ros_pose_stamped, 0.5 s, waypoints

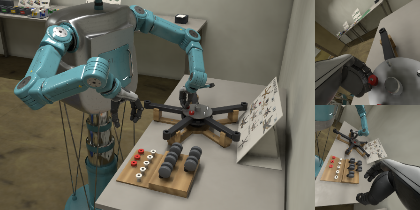R 471 -347 369, 0 0 -100, 26 97 0, 46, tips 15 16 125, 23 77 125, 6 77 126. L 316 302 109, -1 -1 -100, 90 -43 -1, 4, tips 6 -36 121, 25 -60 126, 6 -50 123. Base. Camera 1126 -1109 941, -51 73 -46, 81 58 2
right_pose: {position: {x: 0.4715, y: -0.3467, z: 0.3694}, orientation: {x: -0.132, y: -0.991, z: 0.000, w: 0.001}}
right_gripper: {position: 0.0461}
right_thumb: {thumb_x: 0.0153, thumb_y: 0.0161, thumb_z: 0.1246}
right_index: {index_x: 0.0233, index_y: 0.0772, index_z: 0.1255}
right_middle: {middle_x: 0.0060, middle_y: 0.0773, middle_z: 0.1258}
left_pose: {position: {x: 0.3159, y: 0.3025, z: 0.1087}, orientation: {x: -0.847, y: -0.532, z: 0.008, w: 0.001}}
left_gripper: {position: 0.0045}
left_thumb: {thumb_x: 0.0060, thumb_y: -0.0358, thumb_z: 0.1213}
left_index: {index_x: 0.0246, index_y: -0.0605, index_z: 0.1256}
left_middle: {middle_x: 0.0061, middle_y: -0.0502, middle_z: 0.1230}
base: {forward: 0.0000, left: 0.0000, turn_left: 0.000}

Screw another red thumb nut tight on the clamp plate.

right_pose: {position: {x: 0.4727, y: -0.3446, z: 0.3698}, orientation: {x: -0.131, y: -0.991, z: 0.001, w: -0.003}}
right_gripper: {position: 0.0468}
right_thumb: {thumb_x: 0.0154, thumb_y: 0.0162, thumb_z: 0.1246}
right_index: {index_x: 0.0232, index_y: 0.0773, index_z: 0.1254}
left_pose: {position: {x: 0.3203, y: 0.3087, z: 0.1094}, orientation: {x: -0.845, y: -0.534, z: -0.001, w: 0.002}}
left_gripper: {position: 0.0070}
left_thumb: {thumb_x: 0.0062, thumb_y: -0.0347, thumb_z: 0.1215}
left_index: {index_x: 0.0246, index_y: -0.0616, index_z: 0.1258}
left_middle: {middle_x: 0.0066, middle_y: -0.0523, middle_z: 0.1236}
base: {forward: 0.0000, left: 0.0007, turn_left: 0.000}
